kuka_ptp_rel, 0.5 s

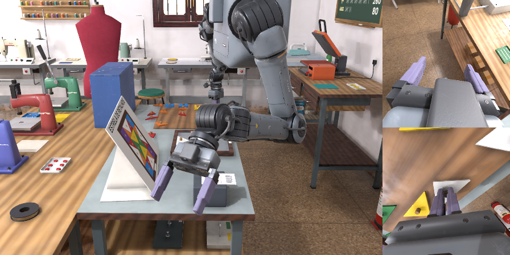R joints -18 80 -97 49 29 27 -27, -78 -781 869, 0 0 -100, -73 -68 0, 11. L joints -23 -5 42 135 -1 -64 16, 306 563 1096, 49 59 -64, 77 -64 0, 94. Torso joints 595. Base. Camera 372 1196 1489, -14 -93 -34, -99 15 0

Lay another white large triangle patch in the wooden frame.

R: PTP_REL {A1 0.29, A2 7.11, A3 -0.64, A4 10.97, A5 -0.31, A6 -3.16, A7 -2.61}
R: GRIP(0.0)
L: PTP_REL {A1 0.05, A2 0.03, A3 0.05, A4 -0.03, A5 -0.06, A6 -0.01, A7 0.03}
